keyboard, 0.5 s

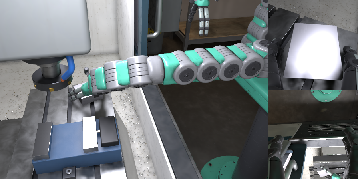R 273 384 1008, 0 100 0, 19 0 -98, 126, tips 0 -75 146, 12 74 147, -12 74 147. L -205 616 835, -38 67 64, 86 0 51, 126, tips 0 75 146, 12 -74 147, -12 -74 147. Camera 639, 0 59 81, 100 0 0

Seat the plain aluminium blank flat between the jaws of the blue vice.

L> r32 q2 x1
